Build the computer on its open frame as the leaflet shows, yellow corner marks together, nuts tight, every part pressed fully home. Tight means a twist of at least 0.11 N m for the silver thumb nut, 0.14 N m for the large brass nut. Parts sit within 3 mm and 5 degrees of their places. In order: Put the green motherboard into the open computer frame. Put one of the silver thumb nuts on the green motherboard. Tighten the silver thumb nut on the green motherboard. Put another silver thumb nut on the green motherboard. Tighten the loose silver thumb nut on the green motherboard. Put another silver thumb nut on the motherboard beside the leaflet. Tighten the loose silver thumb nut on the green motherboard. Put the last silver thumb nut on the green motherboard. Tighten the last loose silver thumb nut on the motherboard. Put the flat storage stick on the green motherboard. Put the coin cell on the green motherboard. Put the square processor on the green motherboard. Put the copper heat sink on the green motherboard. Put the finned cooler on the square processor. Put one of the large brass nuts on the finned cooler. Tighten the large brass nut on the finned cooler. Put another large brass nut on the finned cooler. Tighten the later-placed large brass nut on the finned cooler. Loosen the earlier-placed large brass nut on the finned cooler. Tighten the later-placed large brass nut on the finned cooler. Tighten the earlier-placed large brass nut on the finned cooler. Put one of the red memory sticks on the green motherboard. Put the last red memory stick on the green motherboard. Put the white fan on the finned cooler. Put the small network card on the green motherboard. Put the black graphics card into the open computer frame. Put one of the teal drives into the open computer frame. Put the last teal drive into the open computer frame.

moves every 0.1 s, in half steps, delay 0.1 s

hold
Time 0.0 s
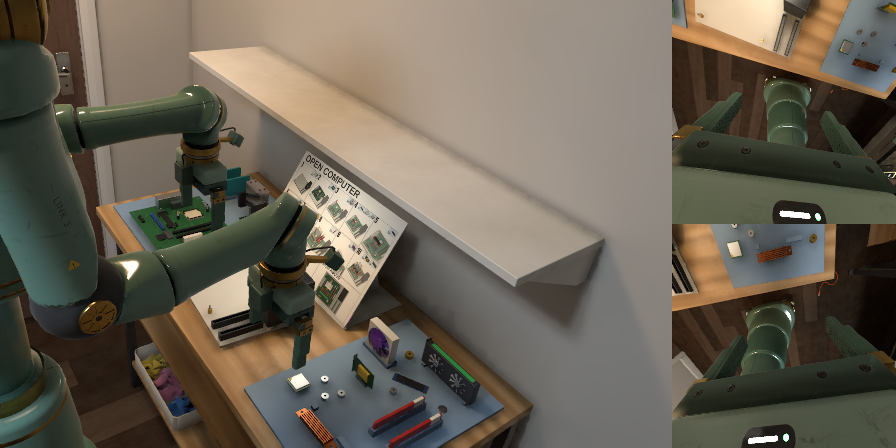C532 R497662421497600498566500425110e445603371 L456653487501600500564500424110e386599464

Le497500510
Le493500524
Le489498532
hold
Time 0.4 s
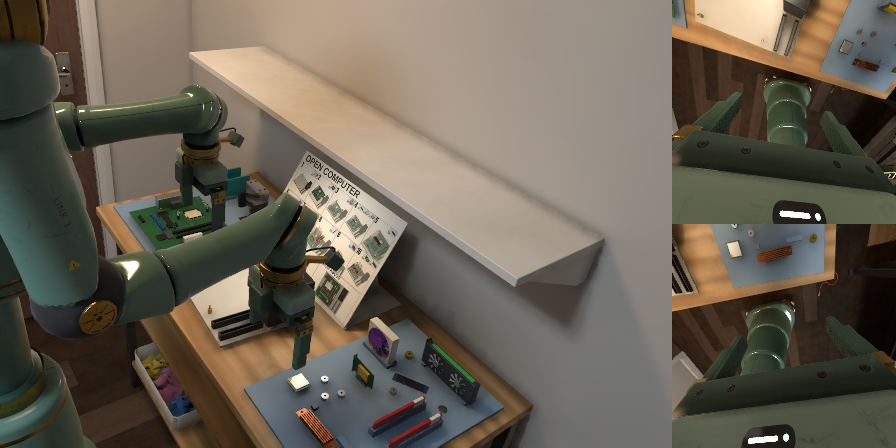C532 R497663421497600498566500425110e445603371 L456654487501600500565500424110e385599466

hold
hold
L499498498
B502503500
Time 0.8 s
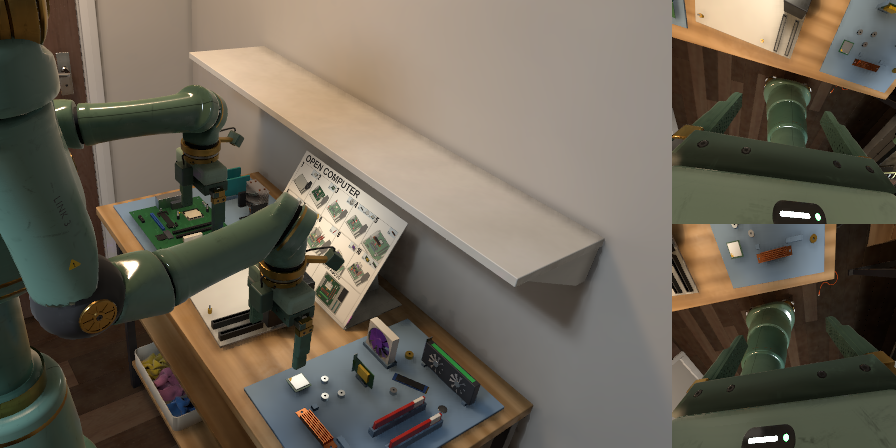C532 R497663421497600498566500425110e445603371 L456654487501600500565500424110e384599469

B505512500
B510522500
B515531500
B519540500
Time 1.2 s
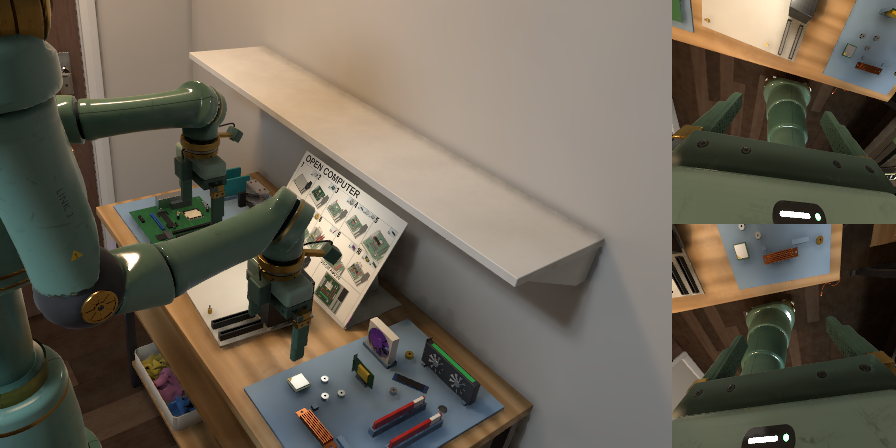C532 R495663428497600498566501425110e444603377 L454653493501600501564500424110e383599474

B523547500
B525553500
B527557500
B528558500
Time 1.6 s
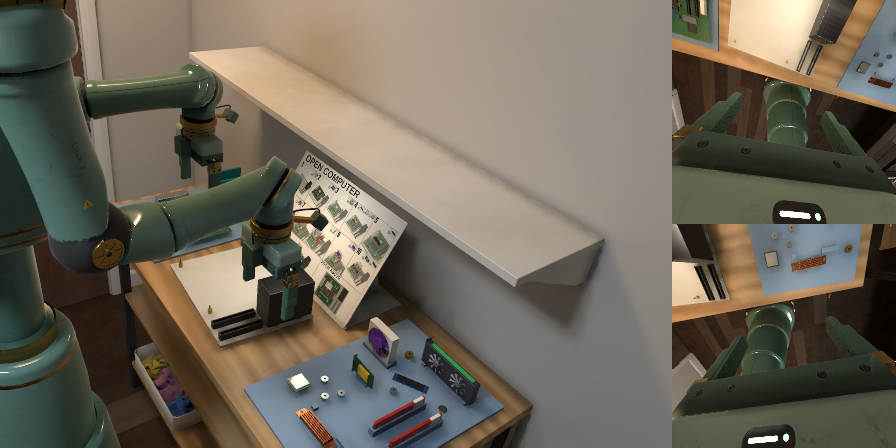C532 R489663452497600498566500425110e439603398 L449653517501600500565500424110e378599496

B528558500
B527556499
B525552499
B522546500
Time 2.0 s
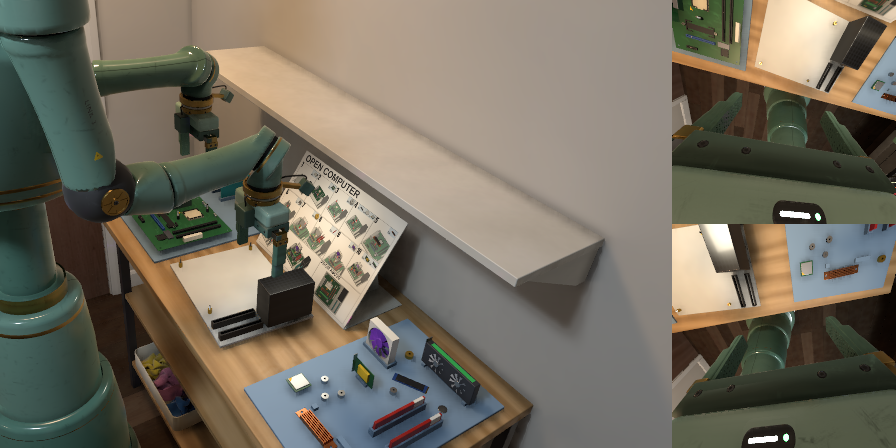C532 R483663479497600498566500425110e432603426 L442654545501600500564499423110e371599523

B518538500
B513529500
B509519500
B505509500
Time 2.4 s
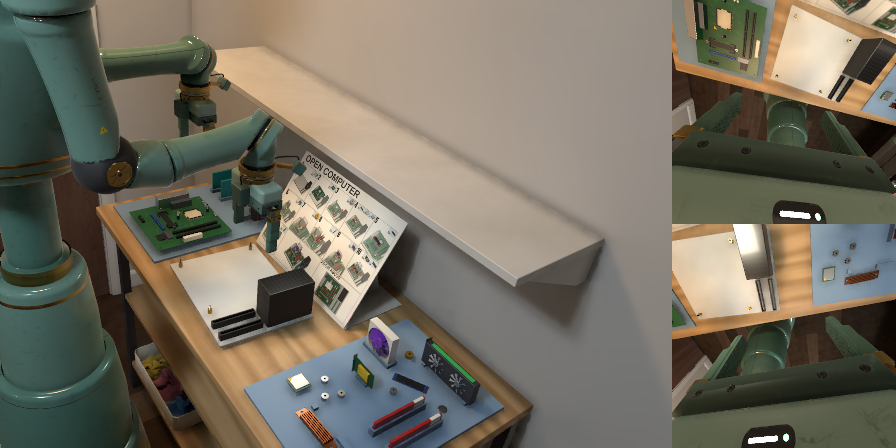C532 R479663496497600497566500425110e428603444 L438654562501600500564499423110e367599541

hold
hold
hold
hold
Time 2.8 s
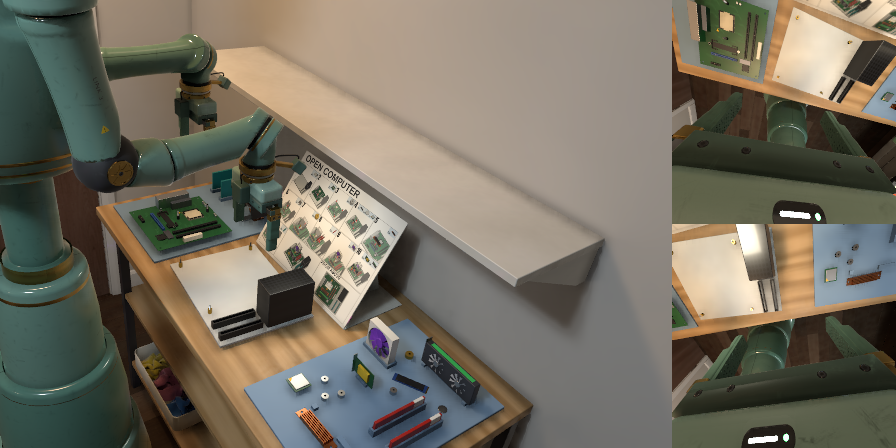C532 R479663496497600498566500425110e427603446 L438653562501600500564500423110e367599544

hold
hold
hold
hold
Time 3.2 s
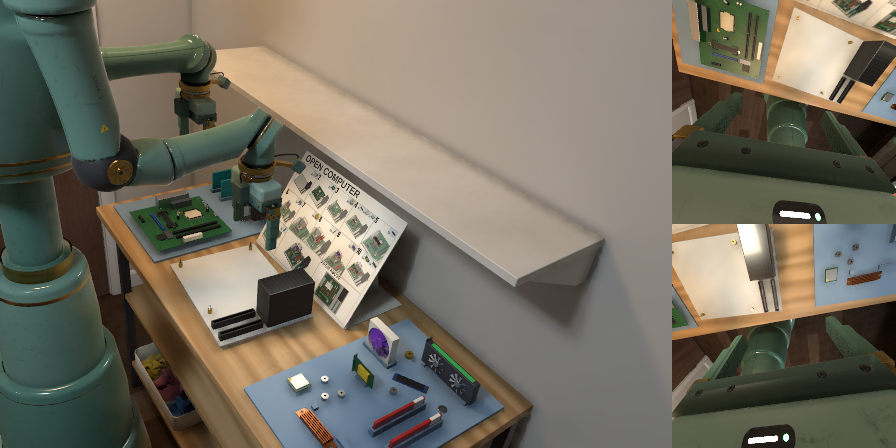C532 R479663497497600498566500425110e427603446 L438653563501600500564499423110e367599544

R500504500 L500504500
R498514501e500516500 L498514501e500516500
R498526501e498530501 L498526501e499530498
R500538500e500538500 L500538500e500538500
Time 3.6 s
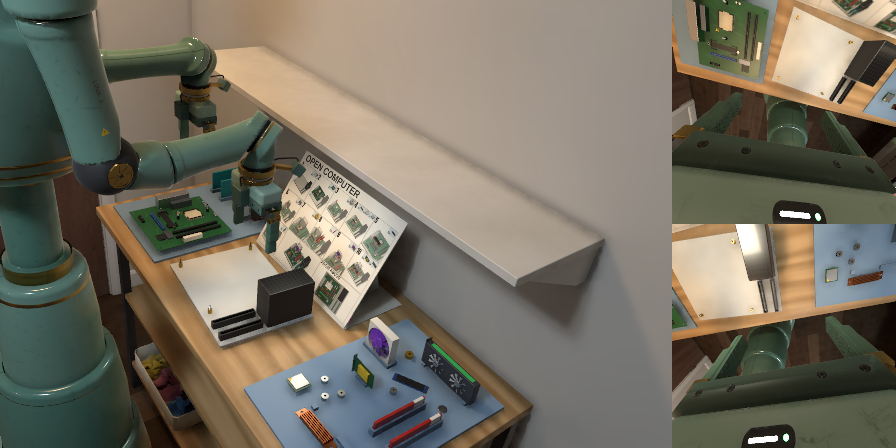C532 R478665496497600498566500425110e427604446 L438656562501600500564500423110e367600544

R502546499e502540499 L502546499e501540502
R499548498e502542499 L500550500e499542503
R500546500e501540497 L500546500e498542501
R500542500e502540499 L498542501e498540501
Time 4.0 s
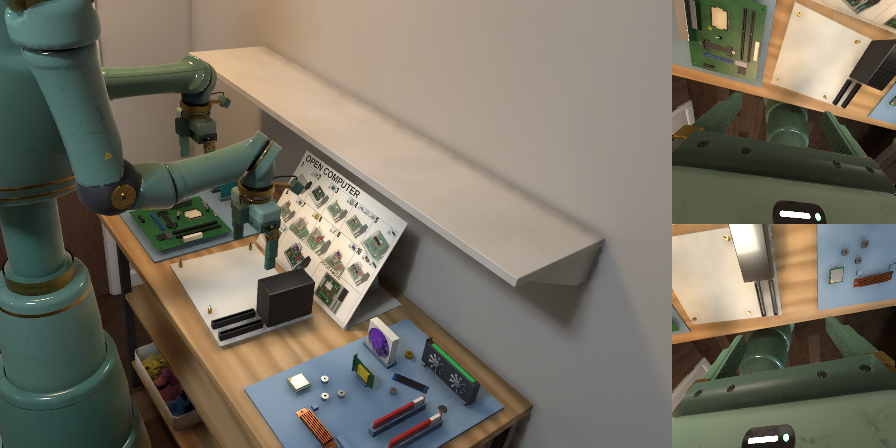C532 R479675496497600498566500425110e428613446 L438666562501600500564500423110e366609544

R500536500e500540500 L498536501e500540500
R498536501e498540501 L500536500e500540500
R498540501e498540501 L499538498e500540500
R500540500e500540500 L499540498e500540500
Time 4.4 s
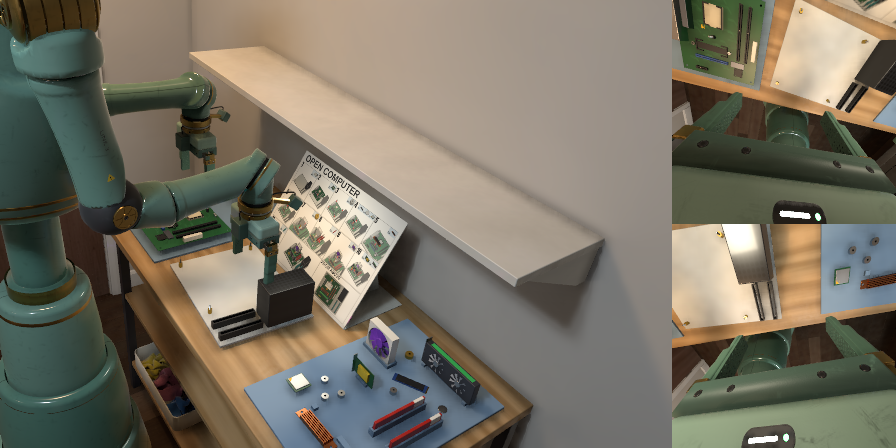C532 R479684497497600498566500425110e428621446 L438675562501600500564500423110e366618544

R499540498e500540500 L500540500e500540500
R499538498e500540500 L500538500e500540500
R500538500e500540500 L500538500e500540500
R500538500e500540500 L500540500e500540500
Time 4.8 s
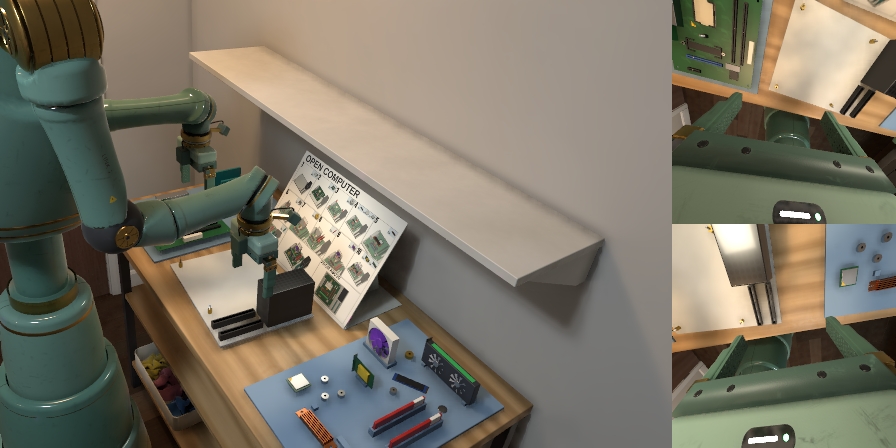C532 R479693496497600498566500425110e428630446 L438684562501600500564500423110e366626544

R500538500e500540500 L500538500e500540500
R500538500e500540500 L500536500e500540500
R500534500e498540501 L500532500e501542497
R500522500e496538501 L497524499e500538496
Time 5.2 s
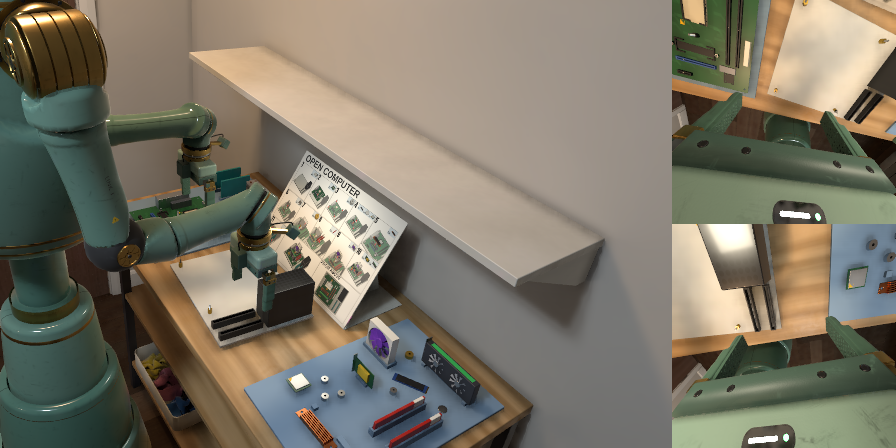C532 R479702496497600498566500425110e428639446 L438692562501600500564500423110e366635544

hold
R497502499 L500502500
hold
hold
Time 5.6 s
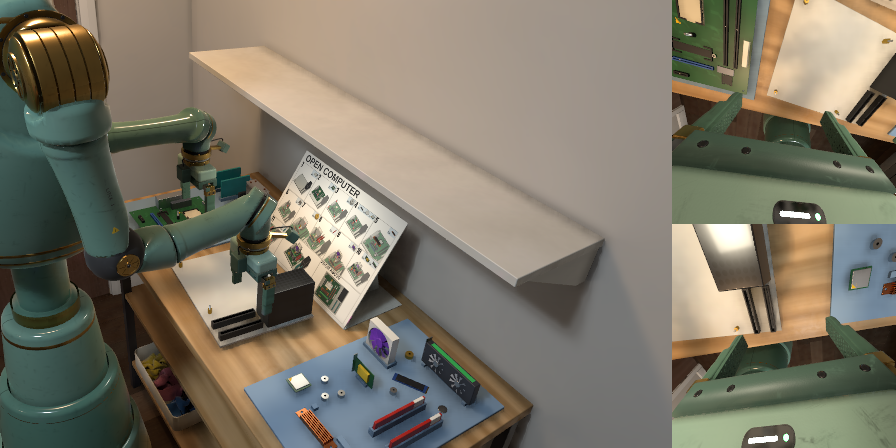C532 R478704496497600498566500425110e427644446 L438694562501600500564500424110e367640544

hold
R506496515503500497500
R513488532507500491500
R521480552510500487500
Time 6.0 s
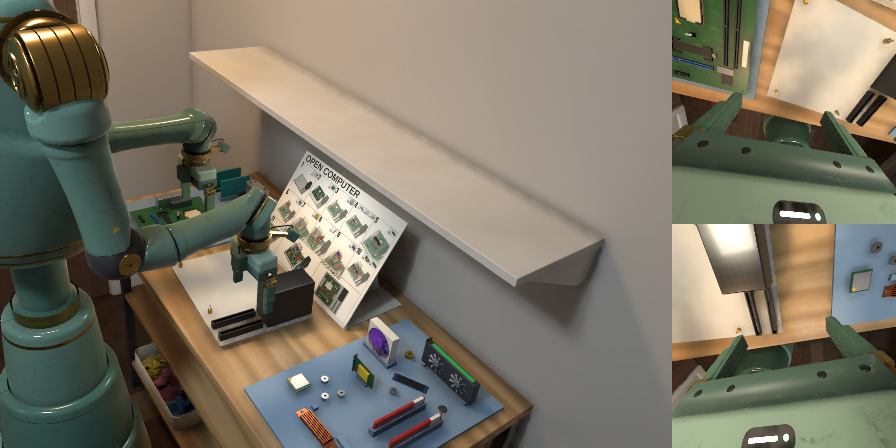C532 R479703499499600499566500425110e428644447 L438695562501600500564500423110e367640544

R529474568513500484500
R531472574516500481500
R531470574518500480500
R531470574516500481500
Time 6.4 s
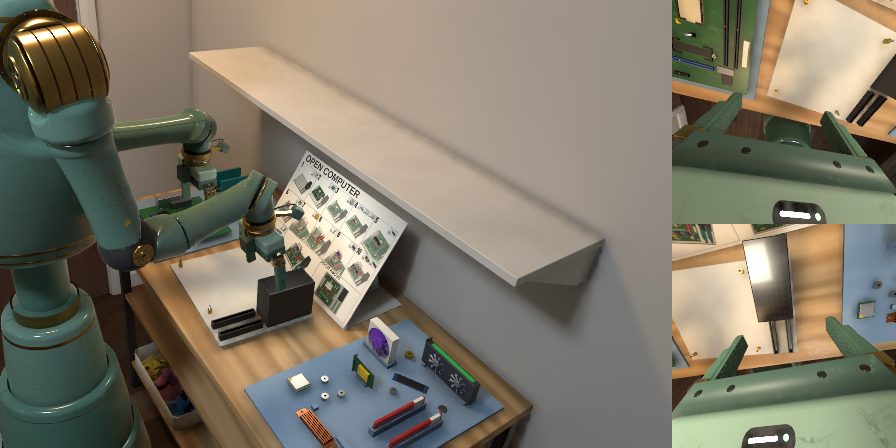C532 R486698513512599510566500425110e431643451 L438695563501600500564500423110e367640544

R531470574516500481500
R533470573516500481500
R534472570516500481500
R534482568516498481500
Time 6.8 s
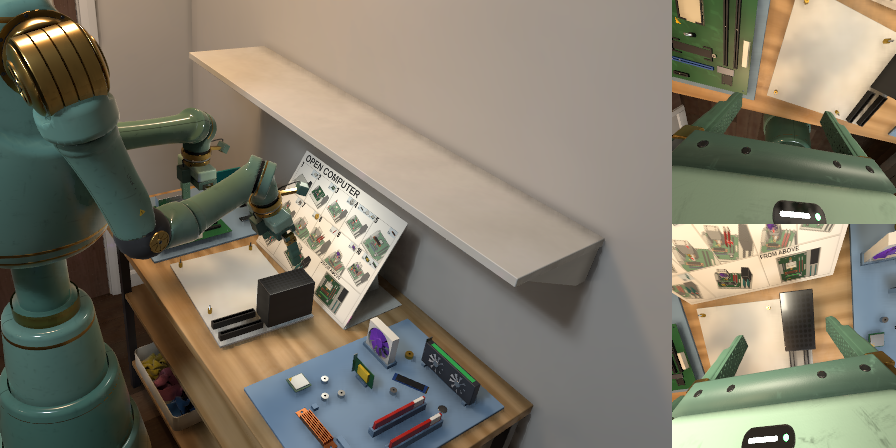C532 R493691529525595521566499424110e435640458 L438695562501600500564500423110e367640544

R535494566515498479500
R536498563517500478500
R535496561516500481500
R534496564516500481500
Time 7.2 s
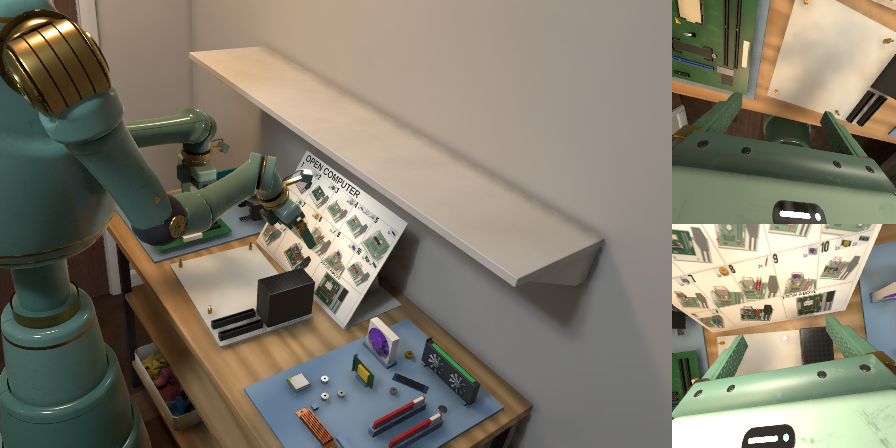C532 R500690544539587531566498425110e441637463 L438695562501600500564500423110e367640544

R531496563517500483500
R524498549514500486500
R515500533509500490500
R507500517
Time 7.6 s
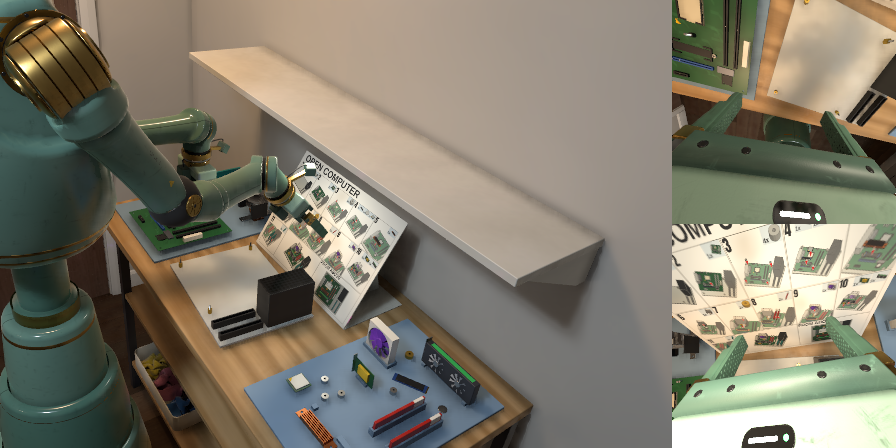C532 R507690556548578539565498424110e445632471 L438695563501600500564500423110e367640544

R500498504501498497500
hold
R499500498
R503502497
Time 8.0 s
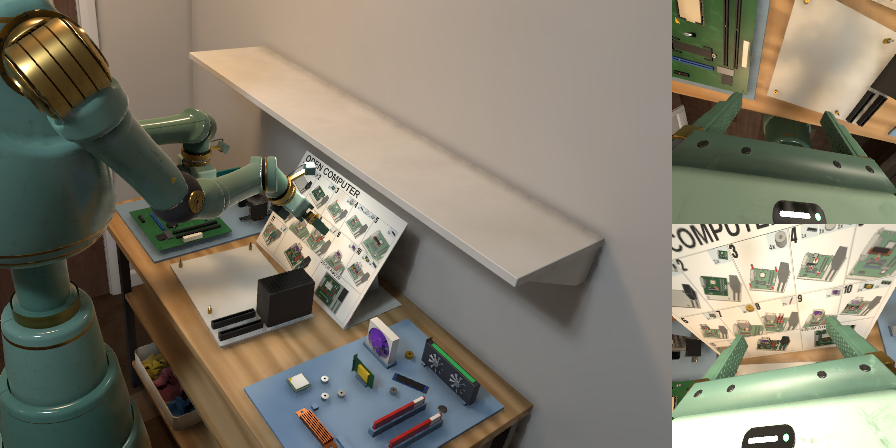C532 R507689557550577541566497425110e446631473 L438695562501600500564500423110e367640544

R514502492
R528500489499502503500
R548500479497502503500
R562502471497500503500
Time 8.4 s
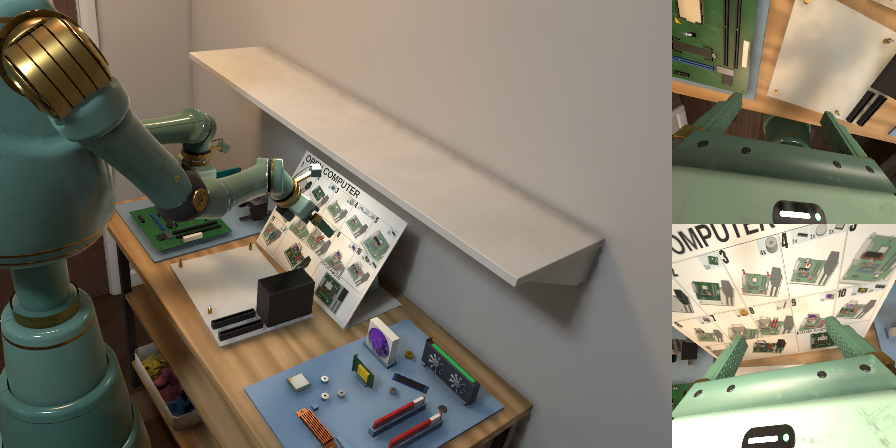C532 R512690556549577540565498424110e448630473 L438695562501600500564500423110e367640544

R567502469498500505500
R567504469496500506500
R566502472496500506500
R562500473497500503500
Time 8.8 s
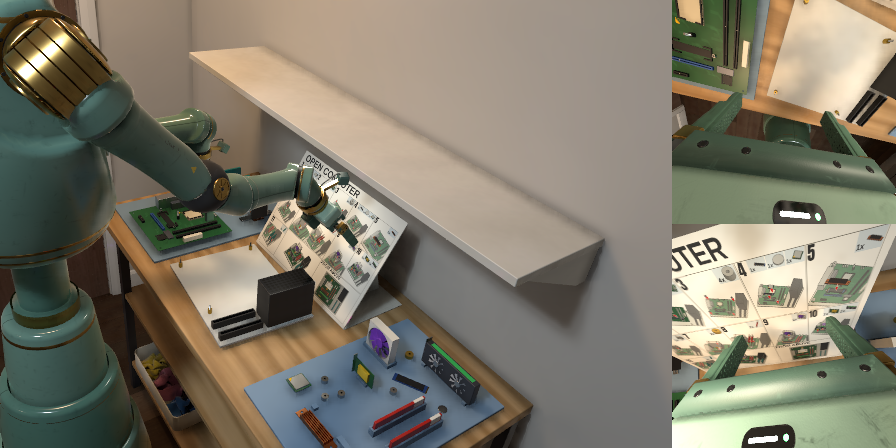C532 R527691549546580538565498424110e457624474 L438695562501600500564500423110e367640544

R549500478497500503500
R534500482
R518498491
hold
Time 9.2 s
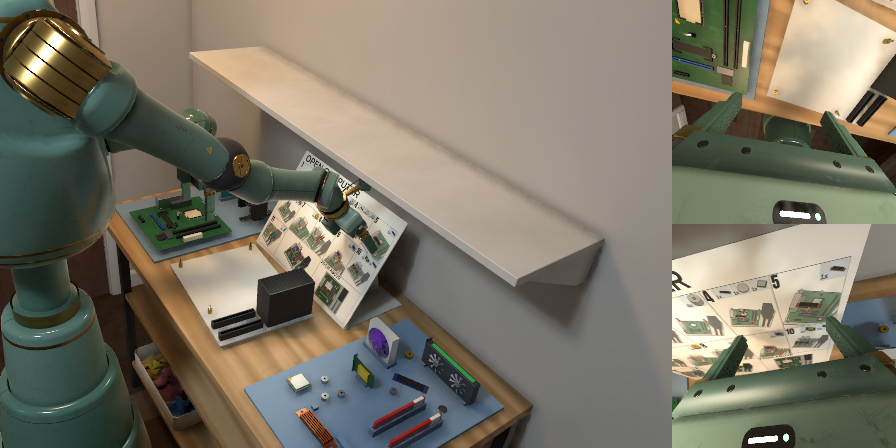C532 R537691545545582536565498424110e465615478 L438695562501600500564500423110e367640544

hold
hold
hold
L490502513
L480508530
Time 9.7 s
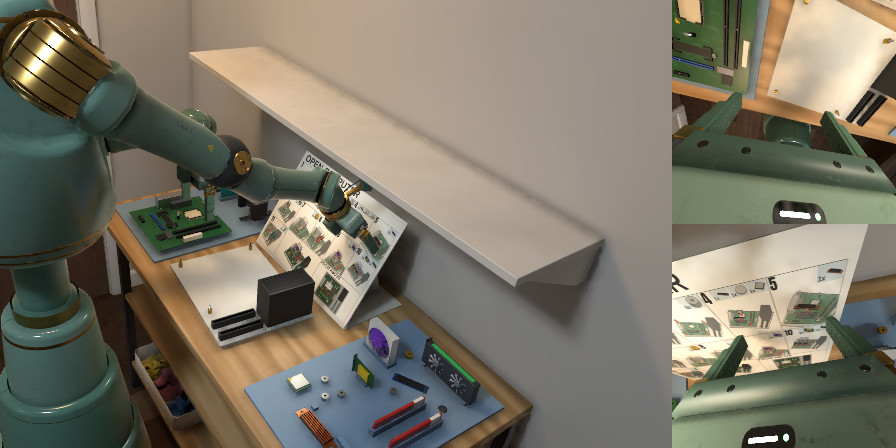C532 R537691545545582536565498424110e466614478 L438695562501600500564500423110e367640544

L465516548
L455520561500502500500
L449520566
L447520566
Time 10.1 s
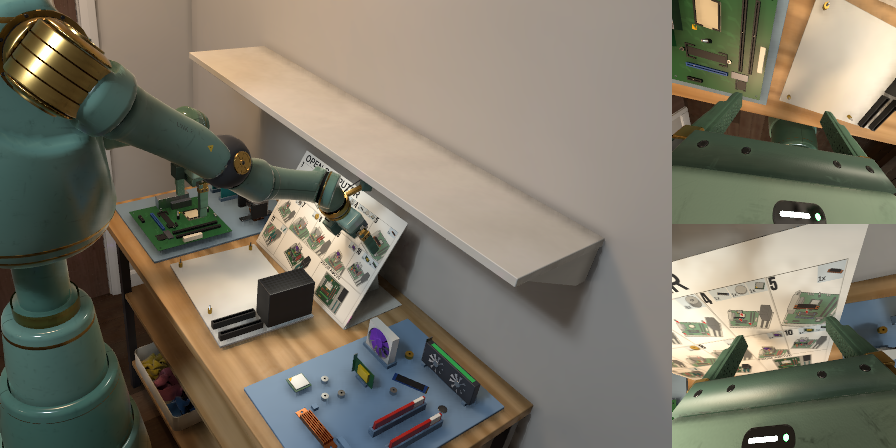C532 R537691545545582536565498424110e466614478 L431698572501600500564500423110e361641549

L448520568
L446520569500502500500
L445520567
L446520565
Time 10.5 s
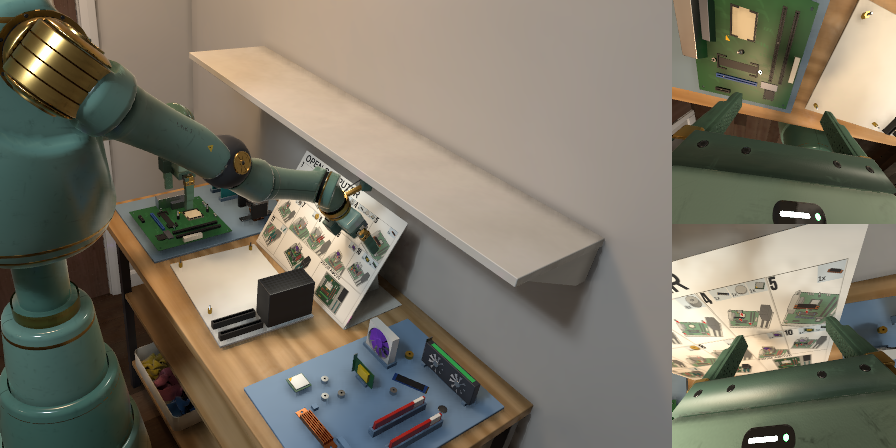C532 R537691545545582536565498424110e466614478 L419702587501600500563499422110e353640557

L447520566
L449518568
L449516568502502499500
L450516563
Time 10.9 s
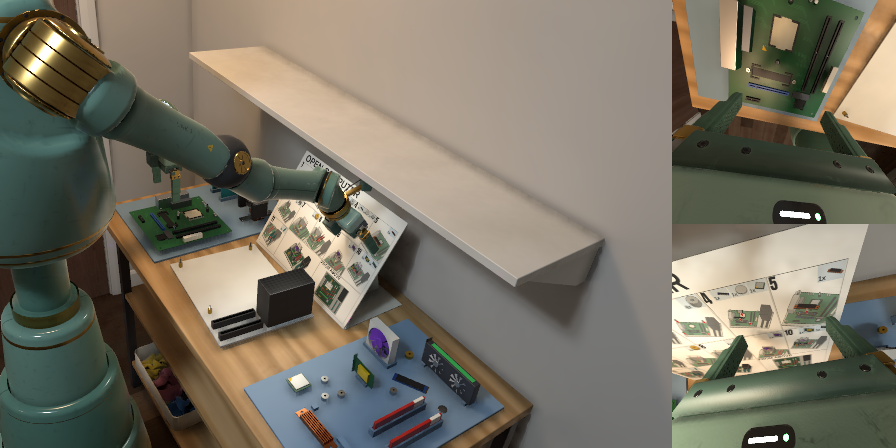C532 R537691545545582536565498424110e466614478 L408707602501600500563499422110e347637564

L458514551
L470510533500500500500
L485504517
hold
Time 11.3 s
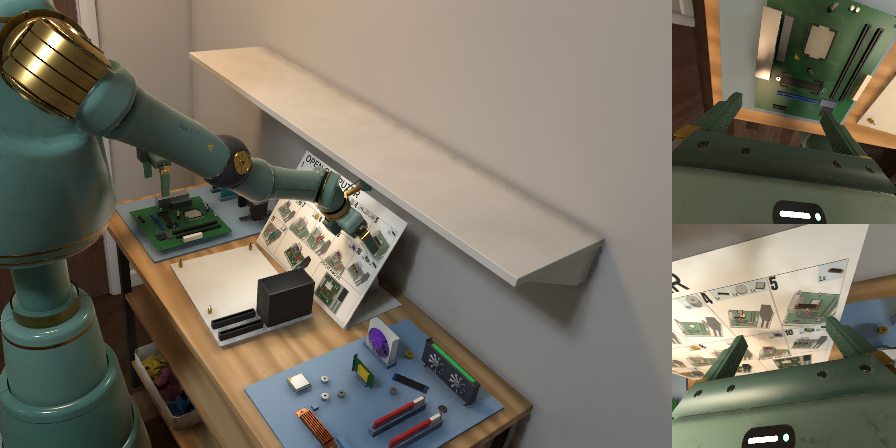C532 R537691545545582536565498424110e466614478 L399710613501600500562499422110e344635570

hold
hold
Re502504495
R500498500e503512490
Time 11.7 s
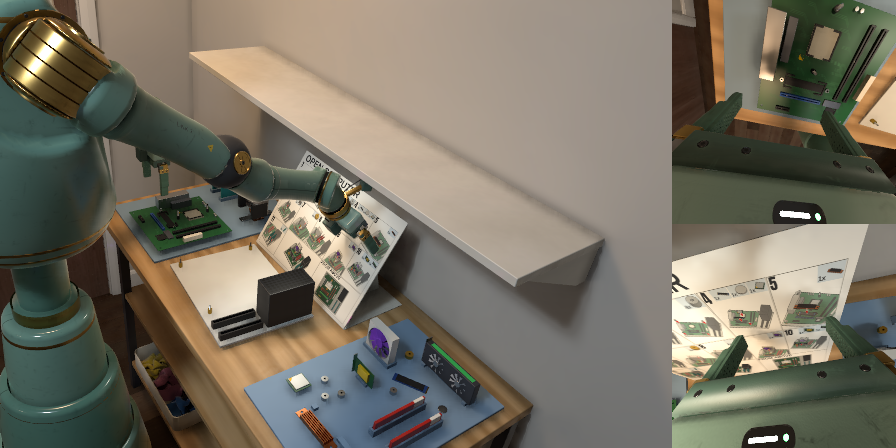C532 R537691545545582536565498424110e466614478 L398710614501600500562499422110e344635570

Re499520487
Re498528484 Le493512503
Re497534482 Le493516503
Re497538482 L500498500e493520503
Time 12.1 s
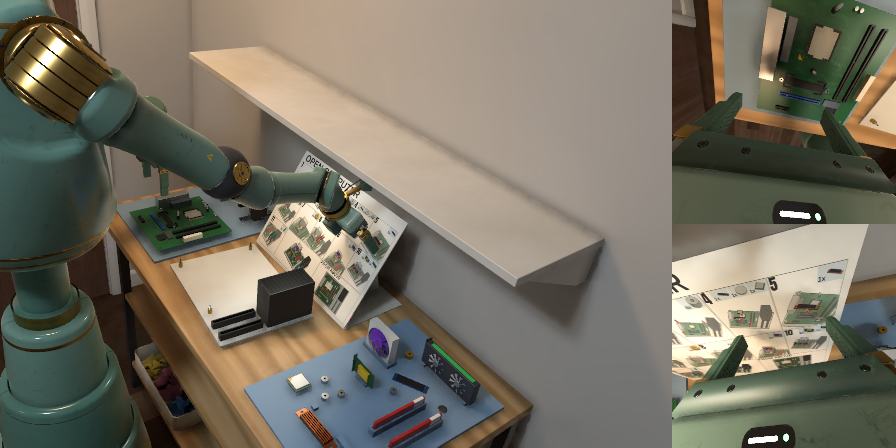C532 R537691545545582536565498424110e466618476 L398711613501600500562499422110e343636570

R500498500e498540484 Le492524501
Re498542484 Le492528501
Re499546486 Le492532501
Re499546486 L499498498e493534503
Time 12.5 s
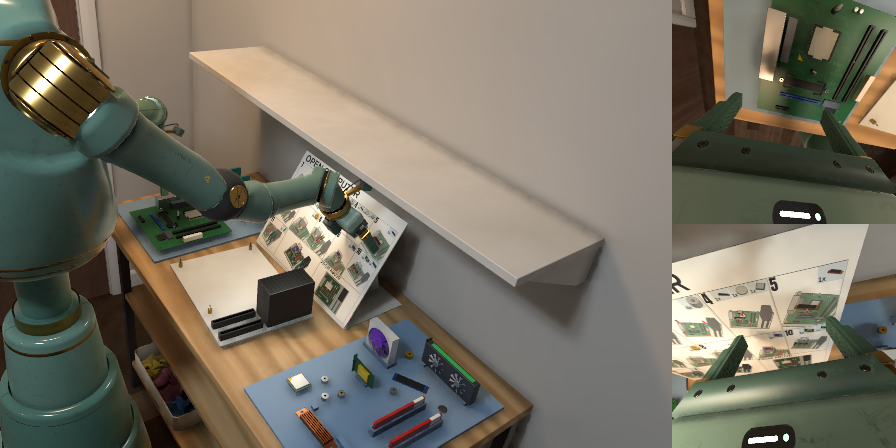C532 R537691545545582536565498424110e465627472 L398710614501600500562499422110e341642571

Re501548487 Le493536503
R499498498e500548489 Le495538504
Re501546493 Le496538506
Re502544495 Le496538506
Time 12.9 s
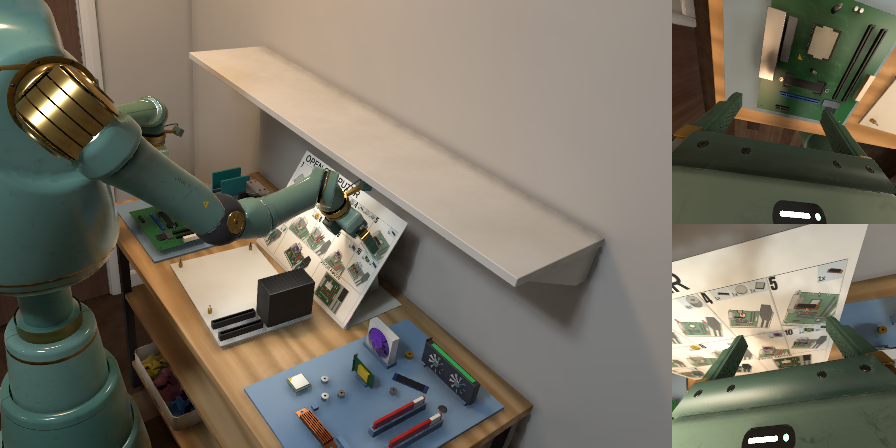C532 R537691545545582536565498424110e465638469 L398710613501600500562499422110e339650571

Re501544497 Le499538507
Re502542499 Le499538507
Re503542501 Le499536509
Re505540502 Le499536509
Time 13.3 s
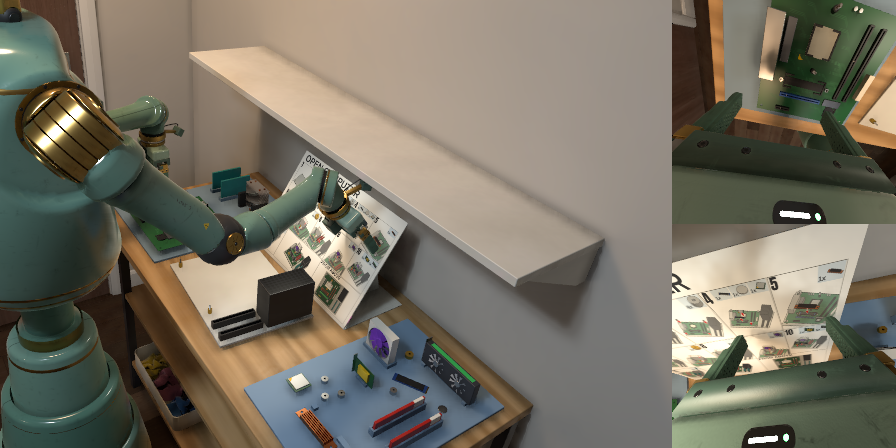C532 R537691545545582536565498424110e465648468 L398710613501600500562500422110e338658572

Re505540502 Le500536511
Re504540505 Le501536513
Re505540507 Le501534513
Re505538507 Le500532515
